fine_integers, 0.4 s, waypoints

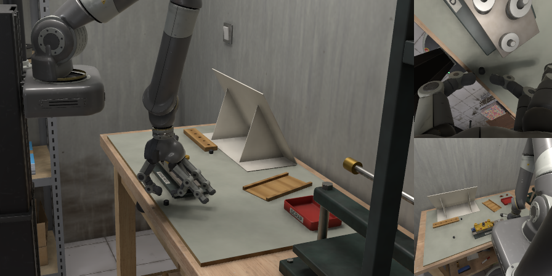R 330 -65 44, 5 -3 -100, 83 -55 6, 27, tips 0 -26 157, 30 125 157, 0 24 160, -30 125 156. Base. Camera 55 -1498 707, 25 91 -32, 97 -25 3
33036,-6493,4413,27283,14583,537,2659,0,-2638,15738,3034,12491,15660,0,2352,15993,-3034,12510,15638,0,0,0

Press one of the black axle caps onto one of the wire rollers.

33032,-6498,3620,27284,14584,537,2657,0,-2713,15758,3034,12571,15661,0,2381,16007,-3034,12504,15645,1,8,1
